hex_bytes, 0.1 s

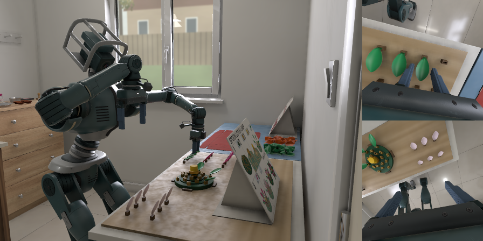R -173 201 1111, 0 100 0, -48 0 -88, 110. L 76 452 1637, -7 100 3, 34 -1 94, 43. Base. Camera 496, 0 17 99, 100 0 0

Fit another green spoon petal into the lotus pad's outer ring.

800800800800800800000801802805800800800C12800800800
